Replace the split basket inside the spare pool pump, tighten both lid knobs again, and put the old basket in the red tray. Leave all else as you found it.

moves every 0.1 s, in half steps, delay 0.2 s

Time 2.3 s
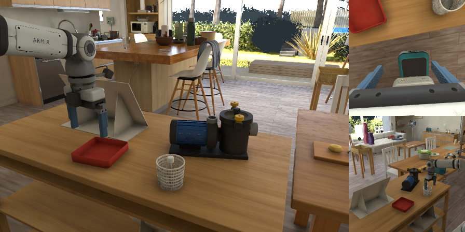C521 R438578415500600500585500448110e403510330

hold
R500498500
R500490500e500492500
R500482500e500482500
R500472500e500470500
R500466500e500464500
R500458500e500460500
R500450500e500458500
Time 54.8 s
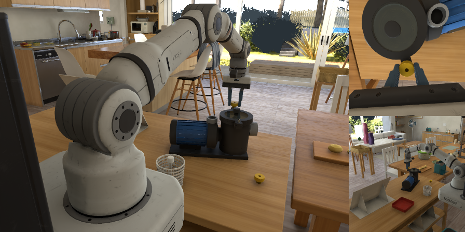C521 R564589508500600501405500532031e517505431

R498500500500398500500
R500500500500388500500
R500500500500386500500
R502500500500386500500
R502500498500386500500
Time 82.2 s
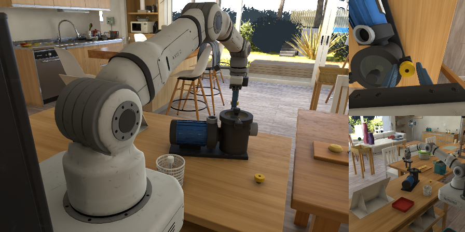C521 R564588507500600500539500592042e517504431

R500500500500600500500
R500500498500600500500
R500500498500580500500
R500500500500540500500
R500500500
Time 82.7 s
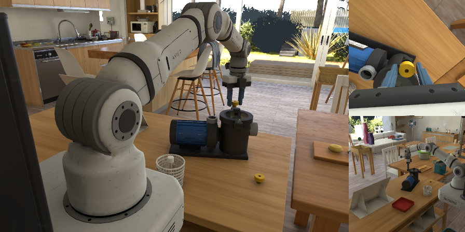C521 R564588507500600500597500526042e517504431

hold
hold
R498498500500500500460
R500500500500500500460
R500500500500500500460
R500500498500500500463
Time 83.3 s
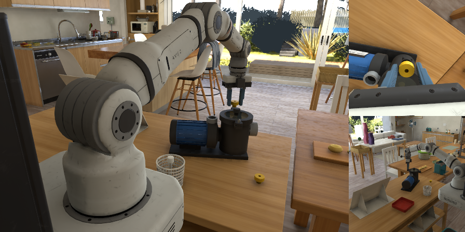C521 R564588507500600500599500516042e517504431

hold
hold
R500498500500478500500
R500498500500440500500
R500498500500410500500
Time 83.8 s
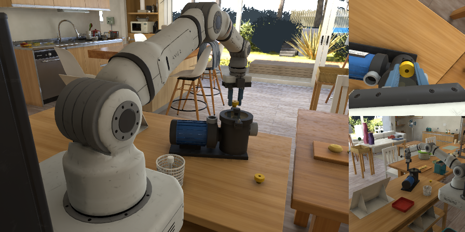C521 R564589507500600500599500516031e517504431

R500498500500400500500
R500498500500400500500
R500498500500400500500
R500498500500400500500
R500498498500400500500
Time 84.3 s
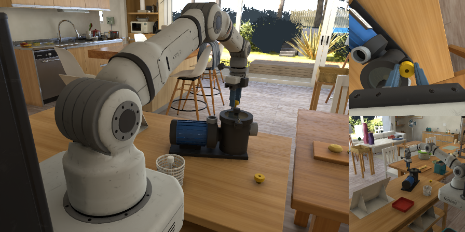C521 R564589507500600500562500579031e517504431

R500498498500400500500
R500498500500400500500
R500498500500400500500
R500498500500398500500
R500496498500420500500
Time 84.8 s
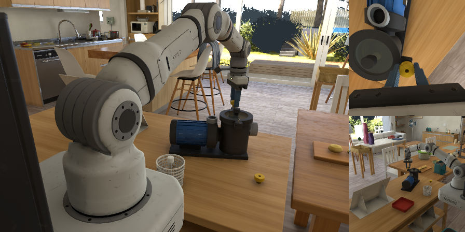C521 R564589507500600500476500597031e517504431

R500492498500460500500
hold
R500494500
hold
hold
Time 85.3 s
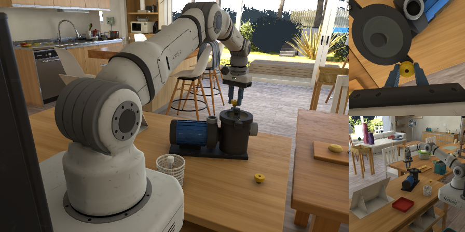C521 R564587507500600500429500570031e517504431

hold
R501484496500506500500
R507468485500516500500
R518458453500548500500
R529462418500580500500
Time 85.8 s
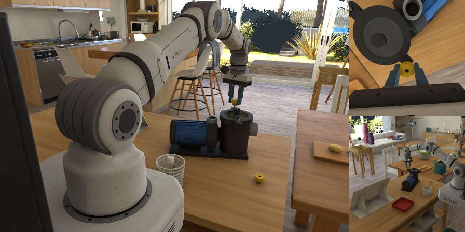C521 R564585507500600500431500572031e517503431

R537468395500602500500
R541474388500612500500
R540480384498616500500
R538486381498616500500
R536506383498616500500
